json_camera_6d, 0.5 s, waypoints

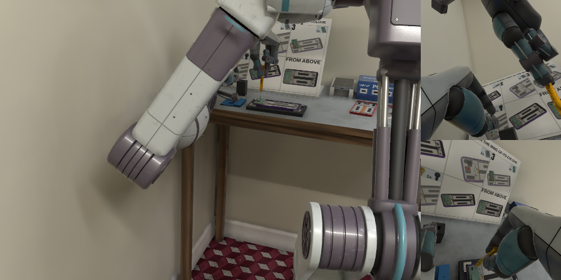R 174 -225 1455, 1 91 42, 79 -26 55, 0, tips 23 46 153, 25 69 155, 9 56 79. L 84 -233 1549, 43 5 90, 1 100 -6, 0, tips 22 -45 154, 25 -71 155, 9 -55 93. Base. Camera 1254, 3 -93 -37
{"right": {"position": [0.174, -0.225, 1.455], "rotation": [-0.614, -0.322, 0.720, 0.789, -0.264, 0.555], "gripper": 0.000, "thumb": [0.023, 0.046, 0.153], "index": [0.025, 0.069, 0.155], "middle": [0.009, 0.056, 0.079]}, "left": {"position": [0.084, -0.233, 1.549], "rotation": [0.903, -0.033, -0.429, 0.010, 0.998, -0.056], "gripper": 0.000, "thumb": [0.022, -0.045, 0.154], "index": [0.025, -0.071, 0.155], "middle": [0.009, -0.055, 0.093]}, "base": [0.000, 0.000, 0.000]}

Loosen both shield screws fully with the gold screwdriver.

{"right": {"position": [0.175, -0.224, 1.456], "rotation": [-0.781, -0.272, 0.562, 0.625, -0.328, 0.709], "gripper": 0.000, "thumb": [0.027, 0.064, 0.147], "index": [0.028, 0.052, 0.148], "middle": [0.009, 0.055, 0.079]}, "left": {"position": [0.084, -0.232, 1.550], "rotation": [0.903, -0.033, -0.428, 0.010, 0.998, -0.057], "gripper": 0.001, "thumb": [0.022, -0.045, 0.154], "index": [0.024, -0.071, 0.156], "middle": [0.009, -0.055, 0.093]}, "base": [0.000, 0.000, 0.000]}
